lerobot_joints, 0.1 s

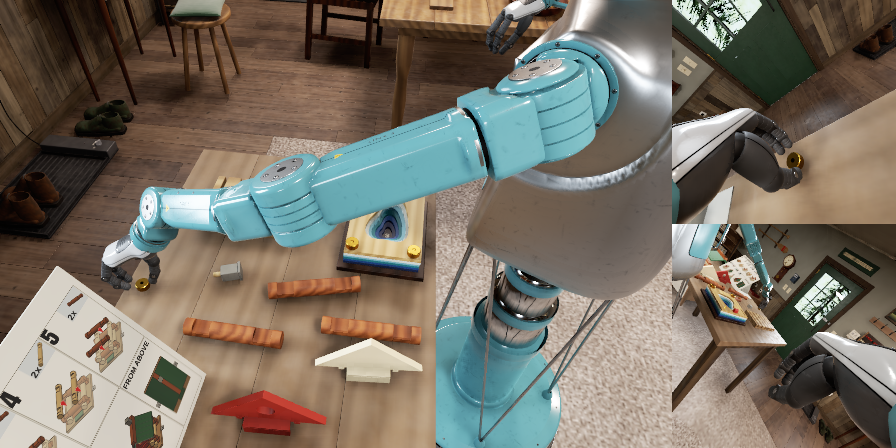R joints -34 64 39 103 123 -70 -73, 340 -413 204, 17 30 -94, 47 81 34, 12, tips 16 33 125, 21 60 126, 4 60 125. L joints 66 46 -88 43 53 -39 66, 581 548 25, 0 -1 -100, -70 -71 1, 31, tips 16 -25 124, 24 -71 125, 6 -71 125. Torso joints 358. Base. Camera -50 744 748, 43 -55 -72, -78 -62 1
{"right_j1.pos": -33.7, "right_j2.pos": 63.6, "right_j3.pos": 39.2, "right_j4.pos": 103.4, "right_j5.pos": 123.0, "right_j6.pos": -69.7, "right_j7.pos": -72.9, "right_grip.pos": 12, "right_thumb_x.pos": 15.5, "right_thumb_y.pos": 33.4, "right_thumb_z.pos": 124.7, "right_index_x.pos": 21.1, "right_index_y.pos": 60.4, "right_index_z.pos": 125.9, "right_middle_x.pos": 3.8, "right_middle_y.pos": 60.0, "right_middle_z.pos": 125.5, "left_j1.pos": 66.5, "left_j2.pos": 46.5, "left_j3.pos": -88.4, "left_j4.pos": 42.7, "left_j5.pos": 53.4, "left_j6.pos": -39.4, "left_j7.pos": 65.6, "left_grip.pos": 33, "left_thumb_x.pos": 15.7, "left_thumb_y.pos": -24.7, "left_thumb_z.pos": 123.7, "left_index_x.pos": 23.8, "left_index_y.pos": -71.2, "left_index_z.pos": 125.0, "left_middle_x.pos": 6.3, "left_middle_y.pos": -71.1, "left_middle_z.pos": 124.9, "t1.pos": 357.6, "forward.pos": 0.0, "left.pos": 0.0, "turn_left.pos": 0.0}

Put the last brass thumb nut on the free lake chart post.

{"right_j1.pos": -33.8, "right_j2.pos": 63.6, "right_j3.pos": 39.2, "right_j4.pos": 103.5, "right_j5.pos": 123.0, "right_j6.pos": -69.7, "right_j7.pos": -72.9, "right_grip.pos": 12, "right_thumb_x.pos": 15.7, "right_thumb_y.pos": 33.9, "right_thumb_z.pos": 124.2, "right_index_x.pos": 21.1, "right_index_y.pos": 60.8, "right_index_z.pos": 125.8, "right_middle_x.pos": 4.1, "right_middle_y.pos": 60.0, "right_middle_z.pos": 125.7, "left_j1.pos": 65.5, "left_j2.pos": 45.1, "left_j3.pos": -88.2, "left_j4.pos": 40.2, "left_j5.pos": 53.5, "left_j6.pos": -37.9, "left_j7.pos": 65.2, "left_grip.pos": 36, "left_thumb_x.pos": 14.7, "left_thumb_y.pos": -21.7, "left_thumb_z.pos": 123.7, "left_index_x.pos": 23.7, "left_index_y.pos": -72.2, "left_index_z.pos": 125.1, "left_middle_x.pos": 6.3, "left_middle_y.pos": -71.7, "left_middle_z.pos": 125.0, "t1.pos": 357.6, "forward.pos": 0.0, "left.pos": -0.1, "turn_left.pos": 0.0}
